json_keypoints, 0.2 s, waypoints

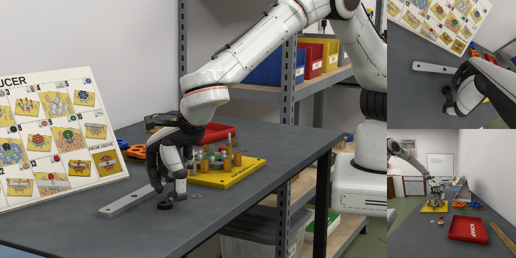R 533 413 22, -1 0 -100, 67 -74 0, 23, tips 23 35 155, 24 97 157, 8 62 104, -14 58 89, -31 57 81. Base. Camera 159 1693 501, 23 -94 -24, -97 -24 0
{"arm": {"points": [534.0, 413.9, 141.7, 518.7, 429.5, 21.7, 547.9, 397.4, 21.6], "thumb": [23.4, 34.8, 155.2], "index": [24.0, 97.5, 156.9], "middle": [8.5, 61.6, 104.2], "ring": [-14.4, 58.3, 89.2], "little": [-31.2, 57.2, 81.2]}, "base": [0.0, 0.0, 0.000]}

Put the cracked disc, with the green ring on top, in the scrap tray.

{"arm": {"points": [533.0, 404.3, 161.3, 513.0, 426.2, 41.5, 552.1, 383.7, 41.1], "thumb": [18.4, 24.7, 169.0], "index": [20.8, 110.0, 173.5], "middle": [8.3, 61.6, 105.3], "ring": [-14.4, 57.1, 93.2], "little": [-30.6, 55.7, 84.0]}, "base": [0.4, -0.5, 0.000]}
